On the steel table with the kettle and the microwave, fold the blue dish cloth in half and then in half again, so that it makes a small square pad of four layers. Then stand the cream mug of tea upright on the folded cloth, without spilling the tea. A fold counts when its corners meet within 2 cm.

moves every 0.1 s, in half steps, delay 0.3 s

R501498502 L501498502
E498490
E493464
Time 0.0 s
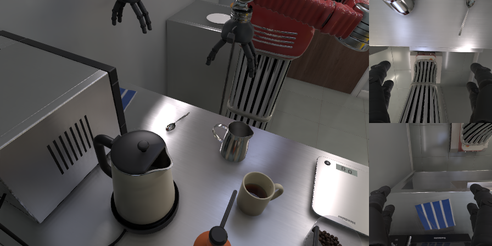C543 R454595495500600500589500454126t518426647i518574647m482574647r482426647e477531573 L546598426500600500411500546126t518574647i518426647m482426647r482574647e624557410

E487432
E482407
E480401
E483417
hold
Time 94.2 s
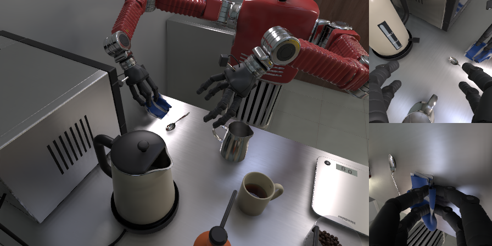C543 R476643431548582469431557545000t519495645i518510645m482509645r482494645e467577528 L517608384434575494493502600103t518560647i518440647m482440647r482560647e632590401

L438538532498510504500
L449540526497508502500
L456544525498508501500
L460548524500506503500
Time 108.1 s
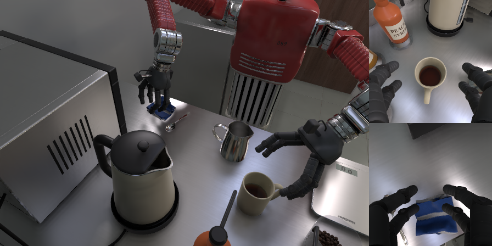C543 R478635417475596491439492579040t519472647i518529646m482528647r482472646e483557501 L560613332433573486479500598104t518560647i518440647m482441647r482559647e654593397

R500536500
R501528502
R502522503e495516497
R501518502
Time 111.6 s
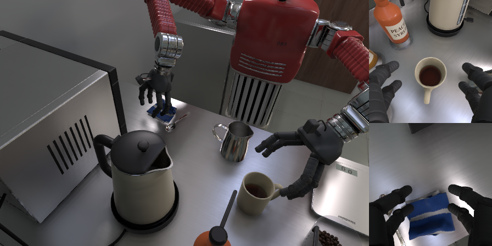C543 R479638417475596488437493577060t519461647i518538646m482538647r482461647e482558502 L560613332433573486479500598104t518560647i518440647m482441647r482559647e655594396

R500504497488478502500t500490500i500511500m500511500r500489500
R500502497491482502500
R502502499493490501500
hold
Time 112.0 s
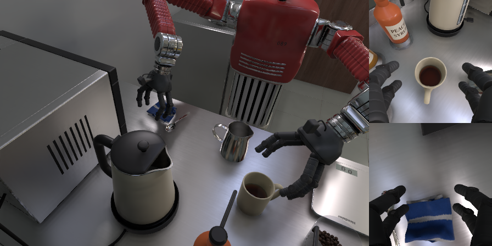C543 R479640416477595477427498568086t519449647i518551647m482551647r482449647e478561507 L560613332433573486479500598104t518560647i518440647m482441647r482559647e655594397

R501498502500498500500
R500496500500498500500
hold
hold
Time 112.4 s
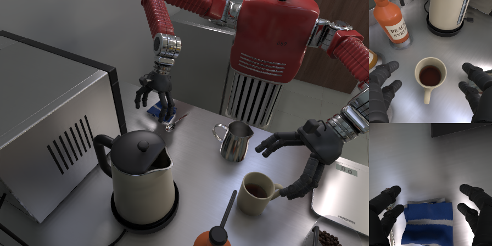C543 R479641415478593472422501563096t519444647i518556647m482556647r482444647e477561509 L560613332433573486479500598104t518560647i518440647m482441647r482559647e655593397

hold
hold
R501504502
R502510503
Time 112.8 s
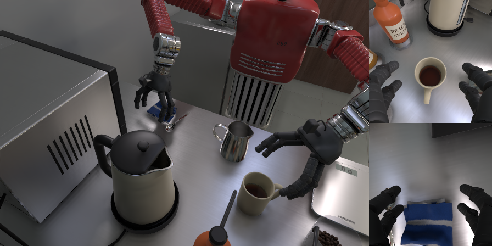C543 R479641415478593472422501562096t519444647i518556647m482556647r482444647e477561509 L560613332433573486479500598104t518560647i518440647m482441647r482559647e655593397

R502514503
R501514502501500502500
R501514502
R501512502
R501506504
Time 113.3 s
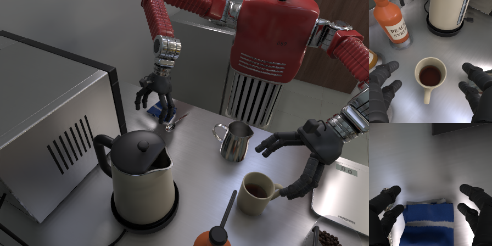C543 R479643415478593472422500562096t519444647i518556647m482556647r482444647e477562508 L560613332433573486479500598104t518560647i518440647m482441647r482559647e655593397

hold
R500506503
hold
Rm500491500
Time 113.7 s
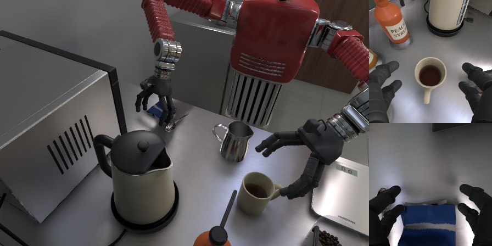C543 R479645415478593472422500562096t519444647i518556647m482556647r482444646e477563508 L560613332433573486479500598104t518560647i518440647m482441647r482559647e655593397

Rm500481500
Rm500482501
Rm500490501
Rm500499501
Rm500502501r500498500
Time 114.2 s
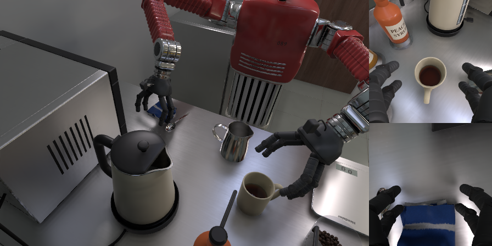C543 R479645415477593472422499562096t519444647i518556647m482546647r482443646e477563507 L560613332433573486479500598104t518560647i518440647m482441647r482559647e655594397

Rm500503501r500496500
hold
hold
Rr500500501
Rm500501501r500501500
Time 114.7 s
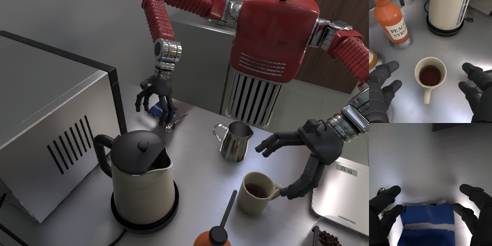C543 R480645415477593473422499562096t519444647i518556647m482548647r482440646e477563507 L560613332433573486479500598104t518560647i518440647m482441647r482559647e654594397

hold
Rr500502500
Rm500500501
R500506503500500500500
R500504503501500502500
hold
R500502503501500502500m500497500
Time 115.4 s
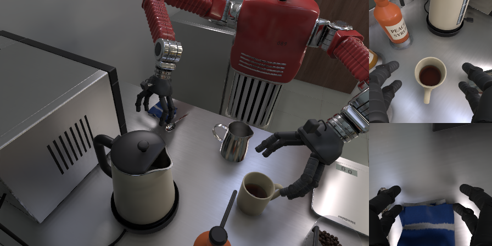C543 R480645415477593473422499562096t519444647i518556647m482547647r482440646e477562507 L560613332433573486479500598104t518560647i518440647m482441647r482559647e655594397

Rm500494500
Rm500493500
Rm500495500
hold
Rm500496500
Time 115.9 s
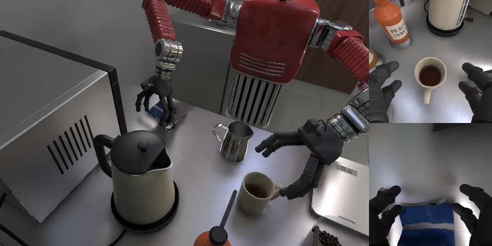C543 R480645415477593473422498562096t519444647i518556647m482544648r482440646e478562507 L560613332433573486479500598104t518560647i518440647m482441647r482559647e655594397

R500498503m500493500
R501482502502502503500m500491499
R500470497503504500500m500492499
R503468490505510496500m500493499
R506478488505516493500
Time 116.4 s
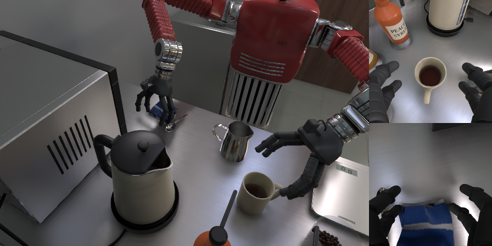C543 R479644415476594474422497563096t519444647i518556647m482536648r482441647e478561506 L560613332433573486479500598104t518560647i518440647m482441647r482559647e655594397

R504486486505514493500
R504492492505510496500
hold
hold
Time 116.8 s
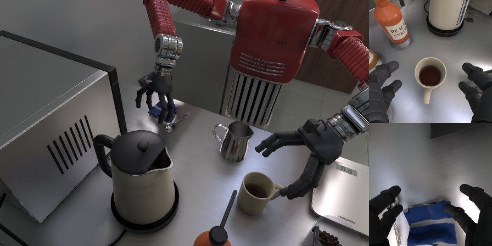C543 R480639412478595480428498570096t519444647i518556647m482529647r482442647e481560503 L560613332433573486479500598104t518560647i518440647m482441647r482559647e655593397

hold
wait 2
R498498501
hold
hold
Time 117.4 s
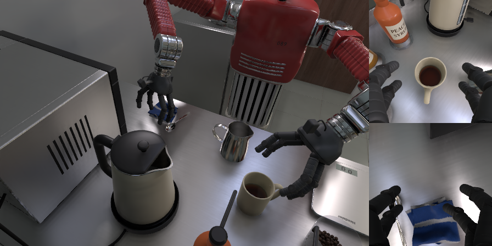C543 R480639412478596481429497571096t519444647i518556647m482529647r482442647e481560502 L560613332433573486479500598104t518560647i518440647m482441647r482559647e655593397

hold
R503498500500498500500t500506500i500497500m500506500r500502500
R504500502500496500500t500509500i500494500r500506500
R506502501500494500500t500511500i500491500r500509500
R504502502500494500500t500511500i500490500r500510500
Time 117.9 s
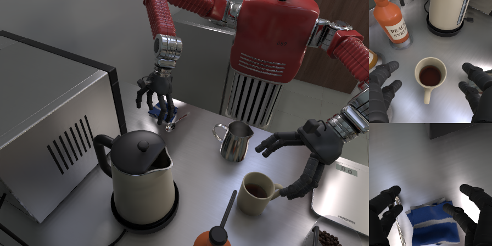C543 R480639412478596481429497570094t519445647i518556647m482530647r482442647e481560501 L560613332433573486479500598104t518560647i518440647m482441647r482559647e655593397

R504500502t500510500i500489500r500511500
R501498502500498500500t500507500i500489500m500501500r500511500
R501496502i500495500r500511500
Rt500503500i500495500r500505500
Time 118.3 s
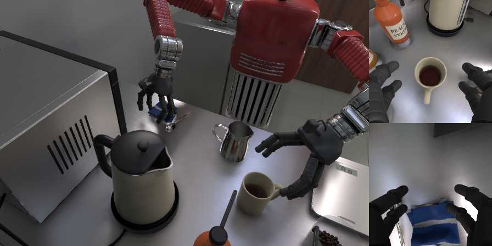C543 R481640412478596480426497568069t519459647i518544647m482535647r482453647e481560502 L560613332433573486479500598104t518560647i518440647m482441647r482559647e655593397

Rt500501500i500499500r500501500
Rt500506499i500491499m500492499r500507499
Rt500501500i500499500m500501500r500502500
Ri500499500m500502500r500501500
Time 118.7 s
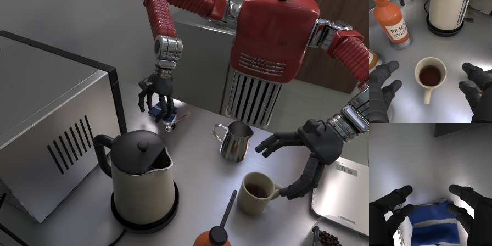C543 R481640412479596480426497567058t519464647i518538647m482535647r482462647e481560502 L560613332433573486479500598104t518560647i518440647m482441647r482559647e655593397

hold
Ri500501500
hold
hold
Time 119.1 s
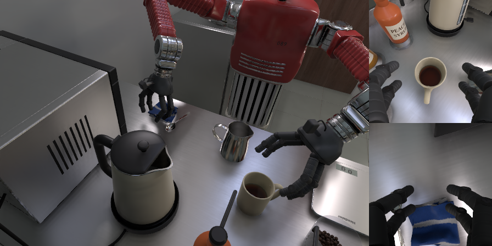C543 R481640412479596480426497567054t519465647i518535646m482535646r482465646e481560502 L560613332433573486479500598104t518560647i518440647m482441647r482559647e655593397

R501506502
R502514503e494514499
R504518502
R502518503
R504518502
R502516503
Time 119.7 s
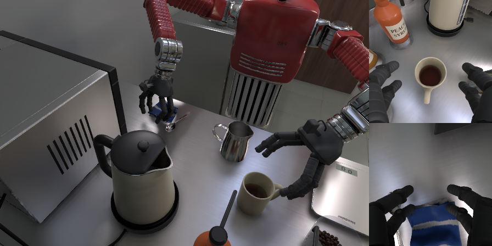C543 R481643412479596480426497567054t519465647i518535646m482535646r482465646e480562501 L560613332433573486479500598104t518560647i518440647m482441647r482559647e655594396

R502512503
hold
Rm500499501
Rr500498501
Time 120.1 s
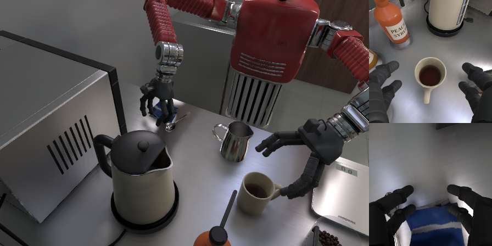C543 R482645412478596480426498567054t519465647i518535646m482536646r482466646e480563501 L560613332433573486479500598104t518560647i518440647m482441647r482559647e655594396

Rt500498500i500502500m500500501r500496501
Rt500494500i500505500m500504501r500491501
Ri500505500m500505501r500490501
Rm500506501r500489502
Rm500506501r500489502
Rm500506501r500488502
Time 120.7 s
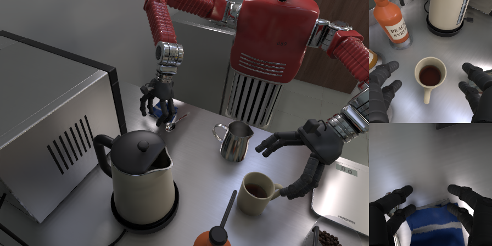C543 R482645412478596480426497567061t519461647i518538646m482537646r482465646e480563501 L560613332433573486479500598104t518560647i518440647m482441647r482559647e655594396

R500512503500500500500
Rm500505501r500488501
Rr500488501
Rr500488501
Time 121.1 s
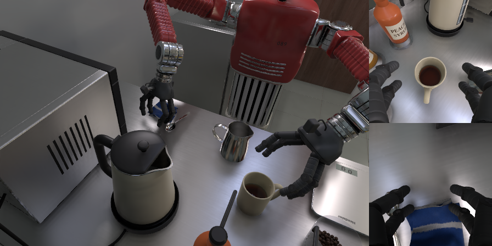C543 R482645412479596480426498567065t519459647i518540646m482541647r482462646e480563501 L560613332433573486479500598104t518560647i518440647m482441647r482559647e655594396

Rr500489501
Rm500503500
hold
R500506503m500502500
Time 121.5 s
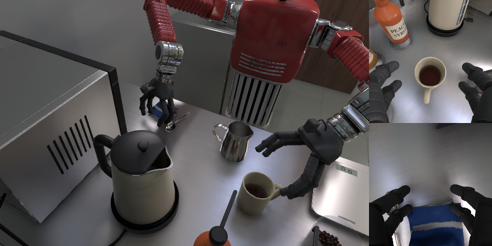C543 R482645412479596480426498567065t519459647i518540646m482543647r482459647e480563501 L560613332433573486479500598104t518560647i518440647m482441647r482559647e654594397

R500490503
R495474504m500501500r500492500
R489460509m500499500r500501499
R482456517m500498500r500507499
R478462517r500508499
R483474514m500498500r500506500
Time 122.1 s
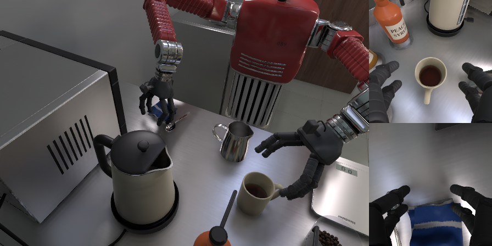C543 R481641413479596480426498567065t519459647i518540646m482544647r482450647e480561503 L560613332433573486479500598104t518560647i518440647m482441647r482559647e654594396

R492484506
hold
hold
hold
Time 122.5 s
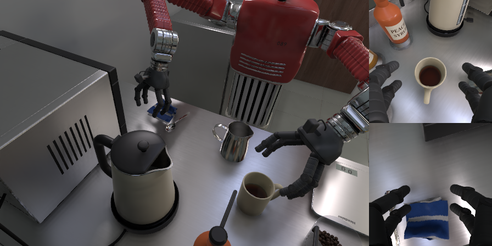C543 R477635415479596480426498567065t519459647i518540646m482542647r482458646e479559507 L560613332433573486479500598104t518560647i518440647m482441647r482559647e655594396

R503500500499494498500t500503500i500497500m500497500r500503500
R504504499498488497500t500506500i500494500m500494500r500506500
R504506499498486497500t500509500i500490500m500491500r500509500
R506506498498484497500i500490500m500489500r500511500
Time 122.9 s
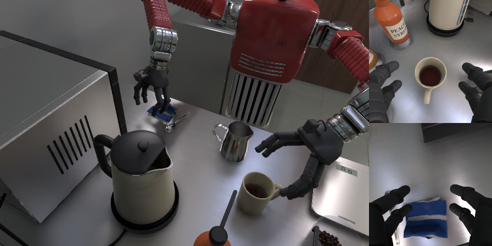C543 R477635415479596479425498566064t519460647i518540646m482541647r482459647e479559507 L560613332433573486479500598104t518560647i518440647m482441647r482559647e655594396

R507506497498484497500t500505500i500495500m500495500r500505500
R507506497498484497500t500502500i500499500r500501500
R505506496498484497500t500510498i500487497m500487497r500513497e489518506
R503506498498484497500t500502500i500499500m500498500r500502500
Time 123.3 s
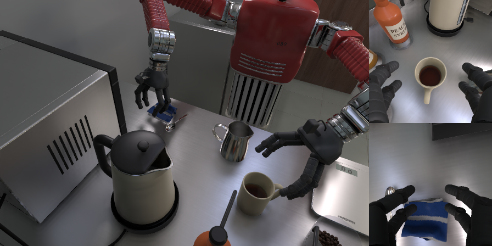C543 R478637414484596476418501557045t519469647i518530646m482531647r482470647e478561508 L560613332433573486479500598104t518560647i518440647m482441647r482559647e655594396

R504510499498488497500t500506499i500493499m500492499r500508499
R504512499499490498500t500497501i500504502m500504501r500496501
R503514500499494498500i500503501
R501514502i500504501
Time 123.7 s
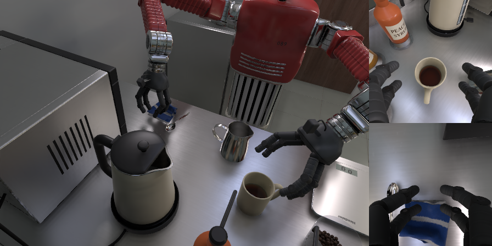C543 R479639413489596473412504548034t519474646i518525646m482525646r482475646e476564509 L560613332433573486479500598104t518560647i518440647m482441647r482559647e655594397

R501516502t500499500
R501516502
R501516502
R501514502
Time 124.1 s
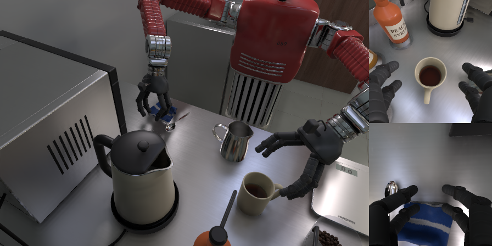C543 R480644413491596472411504546039t519472647i518527647m482528647r482472646e475566509 L560613332433573486479500598104t518560647i518440647m482441647r482559647e655594397

hold
hold
R500510503
hold
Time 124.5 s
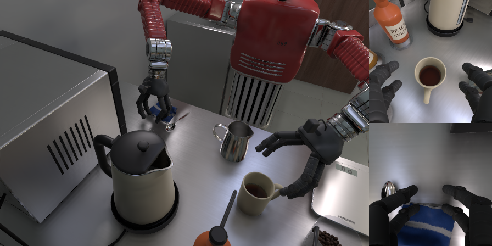C543 R480645413490596472411504545039t519472647i518528647m482527646r482472646e475567508 L560613332433573486479500598104t518560647i518440647m482441647r482559647e655593397

Rt500498500i500502500m500503502r500497501
Rt500495500i500506500m500508502r500493501
Rt500494500i500507500m500511502r500491501
Rm500512502r500490501
Rm500513502r500492500
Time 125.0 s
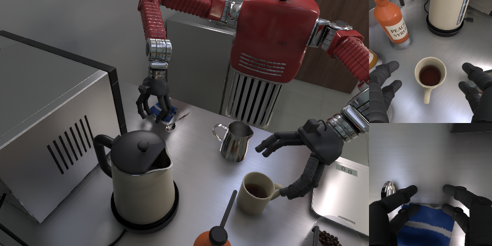C543 R480645413490596472411504545044t519470647i518530647m482527646r482471646e475567508 L560613332433573486479500598104t518560647i518440647m482441647r482559647e654594397

Rm500514502r500494500
Rm500514502
Rm500515502
Rr500499500
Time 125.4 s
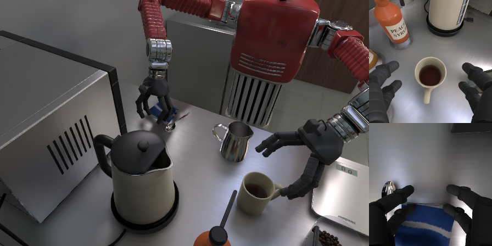C543 R480645413490596472411504546053t519466647i518535647m482531646r482462647e475567508 L560613332433573486479500598104t518560647i518440647m482441647r482559647e654594397

Rm500514502
Rr500501500
Rm500513502
Rr500502500
R498504504r500502500 L498502501
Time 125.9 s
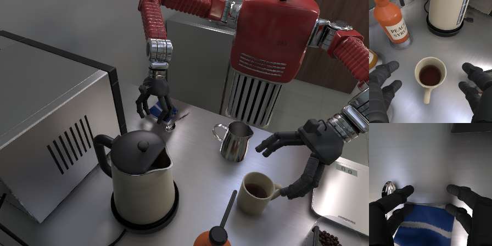C543 R480645413490596472411504546053t519466647i518535647m482536646r482462647e475566508 L560613332433573486479500598104t518560647i518440647m482441647r482559647e654594397

R498486504 L493518501
R498466504m500508502r500501500 L487534500500498500500
R502450506m500500501r500501500 L486540501
R507440515m500491499e497484522 L488538502
R512440534m500490498 L491534502
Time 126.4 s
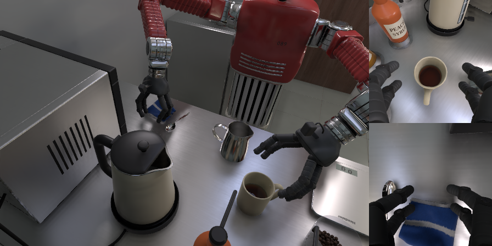C543 R480641413490596473411504546053t519466647i518535647m482546648r482464647e476565509 L558618332434573485478500598104t518560647i518440647m482441647r482559647e654596397

R517442553m500492499 L492528499
R523440571 L493526501
R529438584m500498500 L496524501
R531438590e490488580 L496524501
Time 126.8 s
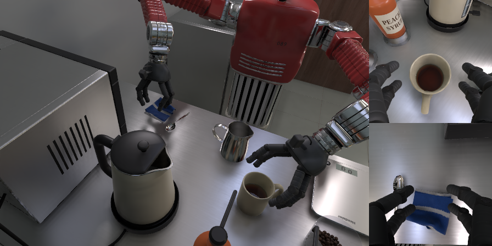C543 R483629422490595472411505546053t519466647i518535647m482536647r482465647e475561517 L556626332434573485478499598104t518560647i518440647m482441647r482559647e653599397

R530440589e492496576 L496524501
R529440587e495500573 L496524501
R530440589e497502574 L496520501
R530442586e500504567 L498508501
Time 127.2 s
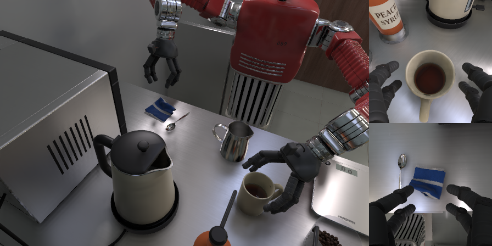C543 R489616440490595471411505546053t519466647i518535647m482535647r482465647e473558534 L555632332434573485478500598104t518560647i518440647m482441647r482559647e652602397

R527446578e501506558
R519460559503500500500
R513472538
R507486518
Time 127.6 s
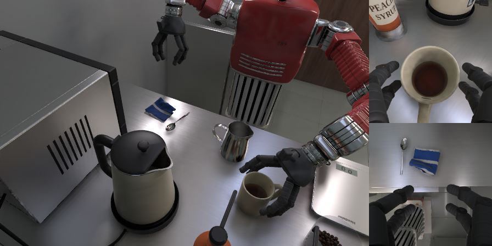C543 R495605457490595471411505546053t519466647i518535647m482535647r482465647e472559549 L555634331433573485478500598104t518560647i518440647m482441647r482559647e651604397

R502494506
hold
hold
Lt500496500i500501500m500501500r500499500
